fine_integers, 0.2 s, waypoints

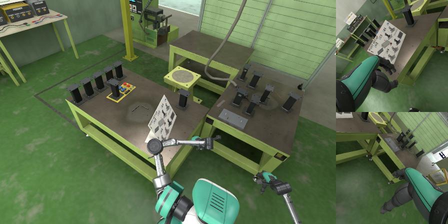R 499 -210 334, 0 0 -100, 94 34 0, 96, tips 15 -12 123, 21 106 124, 4 106 125, -13 107 122, -28 104 102. L 497 250 323, 1 0 -100, -43 -90 0, 23, tips 15 -28 124, 24 -66 126, 6 -65 126, -10 -40 66, -21 -39 60. Base. Camera -233 64 1414, 59 36 -72, 57 -82 6
49939,-20962,33374,17976,25725,-6,9600,1507,-1201,12308,2109,10569,12422,396,10624,12529,-1254,10676,12160,-2816,10442,10219,49666,25045,32350,30646,-6880,145,2267,1523,-2792,12421,2417,-6586,12567,648,-6533,12553,-1007,-4032,6627,-2096,-3883,5988,0,0,0

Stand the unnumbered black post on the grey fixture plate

50218,-20941,33232,17991,25750,-41,9600,1493,-1193,12310,2113,10562,12425,393,10616,12531,-1256,10666,12164,-2816,10434,10224,49931,25053,32205,30638,-6877,88,2275,1545,-2752,12500,2434,-6602,12590,658,-6578,12576,-978,-4017,6552,-2104,-3925,5960,0,0,0
